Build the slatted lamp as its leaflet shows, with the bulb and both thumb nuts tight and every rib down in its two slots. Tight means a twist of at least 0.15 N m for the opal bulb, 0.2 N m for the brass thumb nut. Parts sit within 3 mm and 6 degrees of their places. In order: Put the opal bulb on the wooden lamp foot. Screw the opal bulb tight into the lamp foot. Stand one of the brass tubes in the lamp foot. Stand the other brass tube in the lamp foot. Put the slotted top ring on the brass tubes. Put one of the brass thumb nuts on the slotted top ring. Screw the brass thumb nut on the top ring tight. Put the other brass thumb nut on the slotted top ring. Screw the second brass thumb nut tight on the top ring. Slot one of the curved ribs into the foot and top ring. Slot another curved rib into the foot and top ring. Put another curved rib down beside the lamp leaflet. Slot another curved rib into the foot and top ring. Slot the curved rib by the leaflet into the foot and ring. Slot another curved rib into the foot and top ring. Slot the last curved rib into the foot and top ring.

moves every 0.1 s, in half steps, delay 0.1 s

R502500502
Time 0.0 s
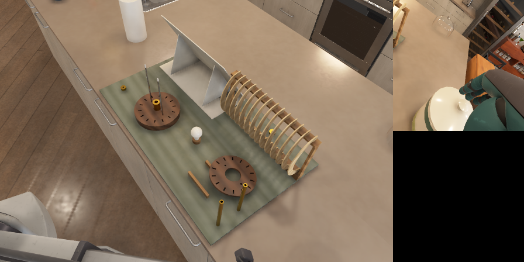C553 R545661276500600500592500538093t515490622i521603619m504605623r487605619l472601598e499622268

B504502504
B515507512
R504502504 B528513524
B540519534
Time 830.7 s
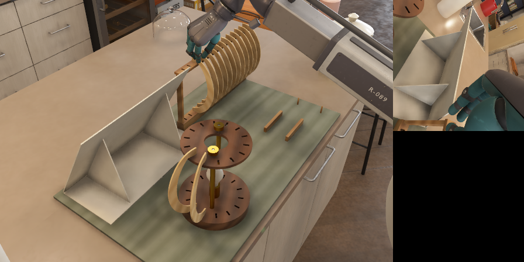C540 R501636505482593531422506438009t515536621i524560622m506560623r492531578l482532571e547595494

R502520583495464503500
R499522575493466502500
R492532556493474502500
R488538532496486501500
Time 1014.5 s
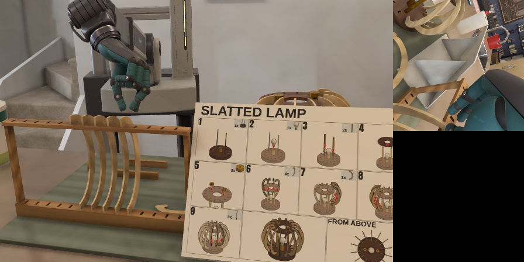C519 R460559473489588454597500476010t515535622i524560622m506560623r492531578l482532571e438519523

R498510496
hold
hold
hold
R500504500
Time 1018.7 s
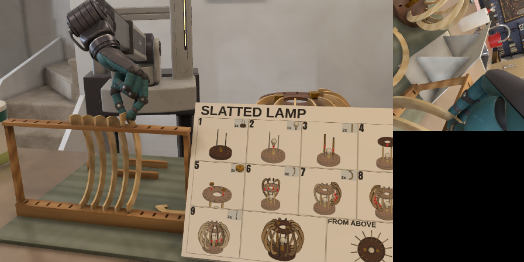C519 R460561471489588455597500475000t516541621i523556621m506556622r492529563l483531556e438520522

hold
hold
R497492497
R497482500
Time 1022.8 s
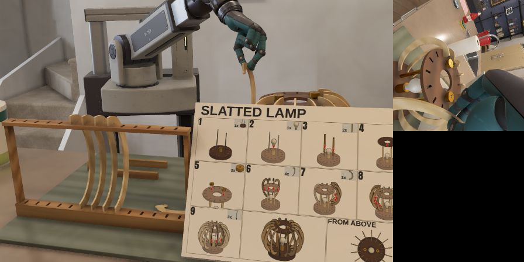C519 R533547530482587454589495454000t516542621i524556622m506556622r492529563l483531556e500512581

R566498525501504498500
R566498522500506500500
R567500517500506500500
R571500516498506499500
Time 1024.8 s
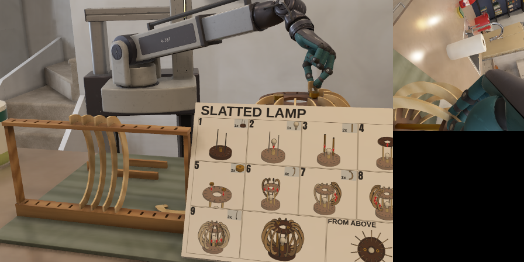C519 R571560530473587460578496438000t516541622i523556621m506556622r492529563l483531556e542521580

hold
R498502499502500501500
R500504497503500503500
R500504497503500503500
hold
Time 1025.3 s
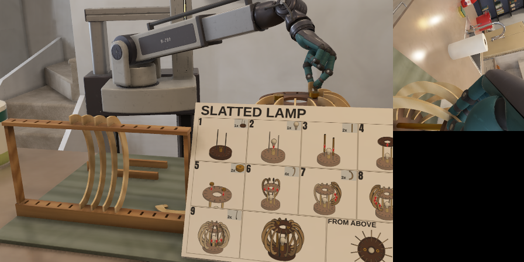C519 R571561530471588461578498438000t516541622i523556621m506556622r492529563l483531556e542521579

hold
hold
hold
hold
R496502499
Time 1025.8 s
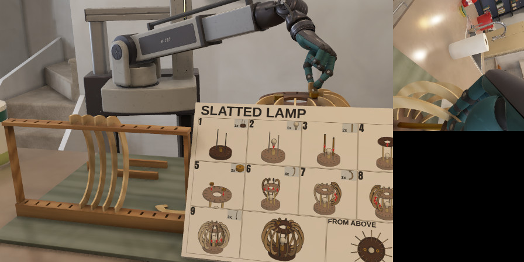C519 R571561530471588461578498438000t516541622i523556621m506556622r492529563l483531556e542521579

Rt501511495i499496499m500495497
R497504497
hold
R497504497
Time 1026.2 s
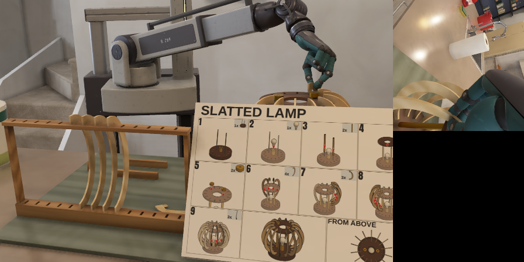C519 R571561530471588461578498438000t516541621i523556621m506556622r492529563l483531556e542522579

R498504499
R498506499
R497500497
hold
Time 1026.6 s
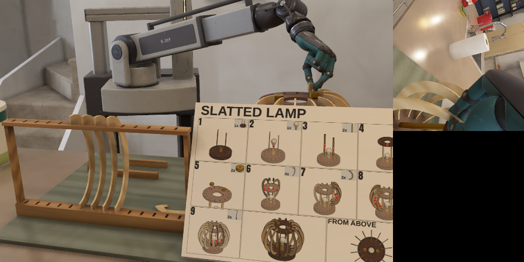C519 R571562530471588461578498438000t515542621i523556621m506556622r492529563l483531556e542522579

hold
hold
hold
hold
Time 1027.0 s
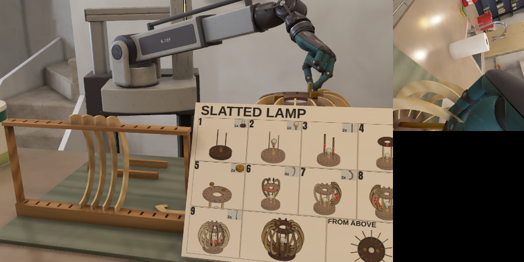C519 R571562530471588461578498438000t515542621i523556621m506556622r492529563l483531556e542522579

R498498496503500500500
R498498496504498498500
R498498496505498497500
R497498497
hold
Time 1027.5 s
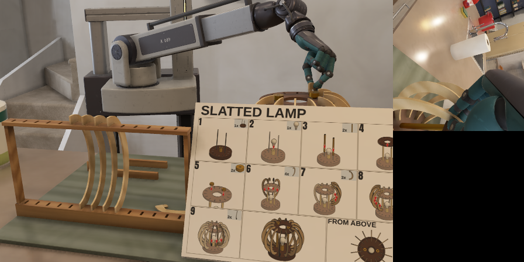C519 R571561530473589463579499438000t515542621i523556621m506556622r492529563l483531556e542521578

R497498497501500498500
hold
hold
hold
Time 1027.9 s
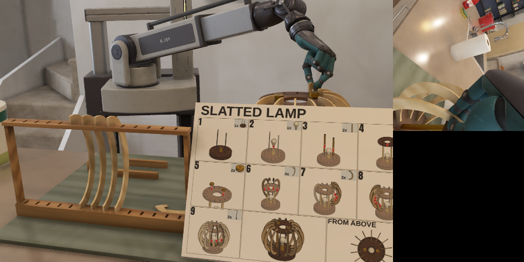C519 R571561530473589464579499438000t515542621i523556621m506556622r492529563l483531556e541521578

hold
R498504499
R500506497
R500506497
R500504497
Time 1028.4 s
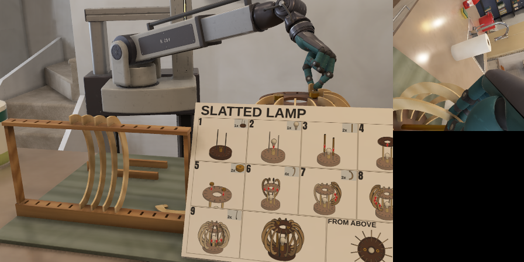C519 R571562530473589464579499438000t515542621i523556621m506556622r492529563l483531556e542522578

R497504497
R497504497
R498506499
R500506497
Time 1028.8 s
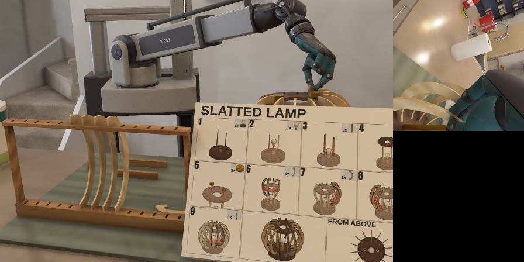C519 R571563530473589464579499438000t515542621i523556621m506556622r492529563l483531556e541523578

R498506499
hold
hold
R497500497
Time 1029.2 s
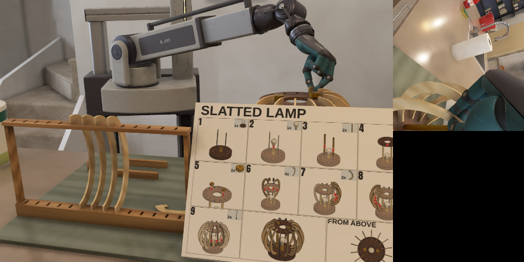C519 R571564530473589464579499438000t515542621i523556621m506556622r492529563l483531556e542523578

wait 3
Rt501505498i500498499m500498499
Rt499500500i500499500m500499500r500500499
Rt500499500i500501500m500501500r500500499
Rr500500501
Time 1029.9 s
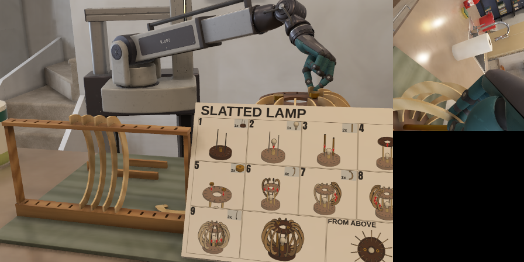C519 R571564530473589464579499438001t515540622i523556622m506556622r492529563l483531556e541523578

Rt500500499i500502501m500501500r500500501
Rt500499500m500502500r499500500
Rt500496500i500504501m500504500r500500499
hold
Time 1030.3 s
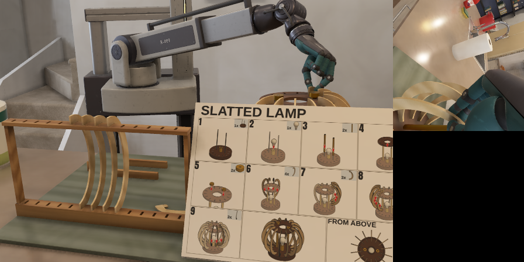C519 R571564530473589464579499438005t515539621i523559622m506559622r492529564l483531557e541523578

Rt500496500r500500503l500500502
Rt500497500r500499506l500500508
Rm500501501r499501510l499500510
Rt500498501l500500505
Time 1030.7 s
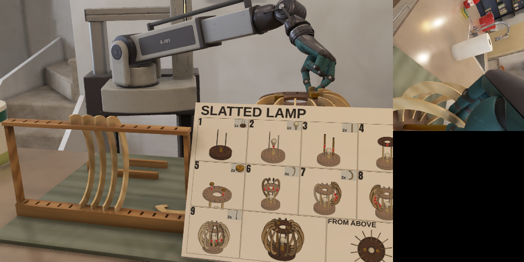C519 R571564530473589464579499438012t515535621i523561623m506561622r492529570l483531563e541523578

Rl500500505
Rr500502504l500501505
hold
R498496499r500501503
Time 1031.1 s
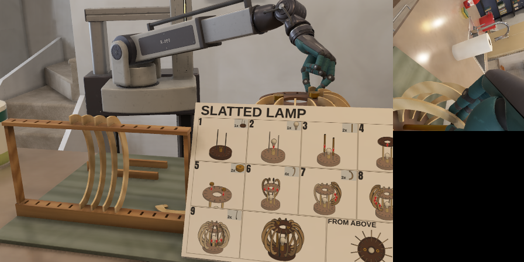C519 R571564530473589464579499438014t515533622i523561623m506562623r492531577l482532569e541523578

R501486498
R501470498500498500500l500501501
R496450499
R477440491502496501500
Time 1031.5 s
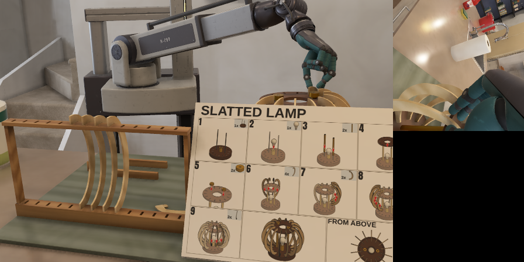C519 R572558530473589463579499439014t515533622i523561623m506562623r492531578l482532570e542518578

R449446477503494503500
R426458466504492501500
R417474461504492501500
R413482460505492504500
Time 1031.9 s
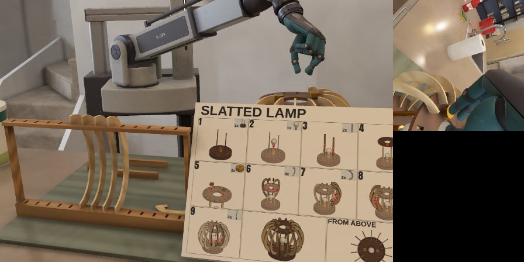C519 R559549525474590464582501443014t515533622i523561623m506562623r492531578l482533571e529510572

R410488460505492504500
R410490460505492504500t500502500i500499500m500499500
R412492462503492503500t501507498i500497499m500497499r500500498l501499499
R412494462503492503500t500502500i500499500m500499500r499500500l501500500
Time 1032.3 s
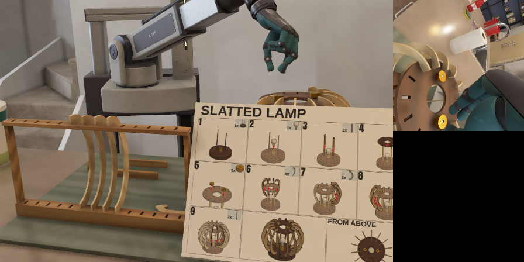C519 R540547517474590465586505449010t515535622i523560622m506561623r492531578l482533570e513508564

R409496462503492503500t500502499i500499500m500499500
R410496460503492503500t500505498i500498500m500498499r500499498l501500499
R412498462502492501500t501510496i499495499m500495498r501499496l501499496
R412500462502492501500t500497501i500501500m500500501r501500500l500500501
